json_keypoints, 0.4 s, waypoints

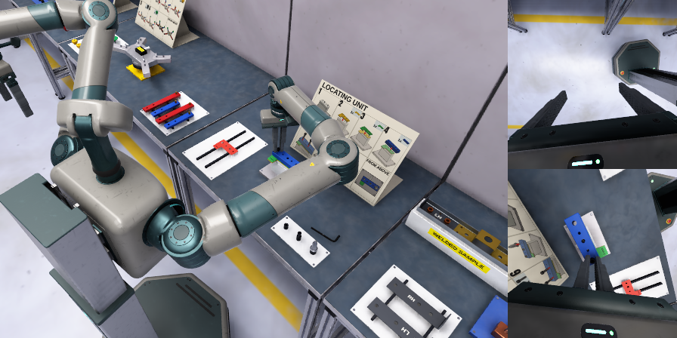R 616 -119 127, 0 0 -100, -73 69 0, 12. L 78 571 315, 0 0 -100, 0 -100 0, 128. Base. Camera -199 -664 1069, 53 43 -73, 63 -78 0
{"right": {"points": [616.0, -119.0, 247.5, 627.8, -130.5, 127.5, 604.4, -108.3, 127.4]}, "left": {"points": [78.3, 571.6, 435.4, 78.1, 497.4, 315.5, 78.1, 645.4, 315.3]}, "base": [0.0, 0.0, 0.000]}

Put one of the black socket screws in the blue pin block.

{"right": {"points": [615.3, -120.5, 245.5, 614.5, -129.8, 125.5, 616.3, -109.9, 125.6]}, "left": {"points": [78.1, 571.5, 435.4, 77.8, 497.3, 315.5, 77.8, 645.3, 315.3]}}
